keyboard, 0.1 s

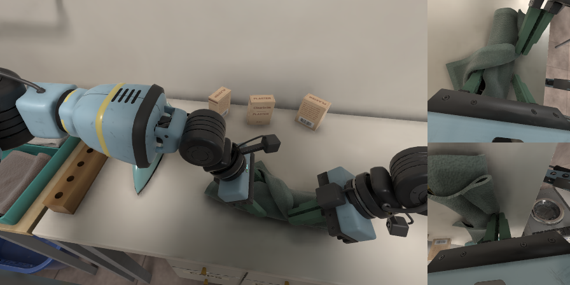R 166 411 163, -56 83 9, -15 0 -99, 5. L 100 417 211, 56 82 -7, -15 2 -99, 63. Base. Head 9 49. Camera 1278, 0 75 66, 100 0 0

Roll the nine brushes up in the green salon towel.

R> z2 L> a3 r4 x3
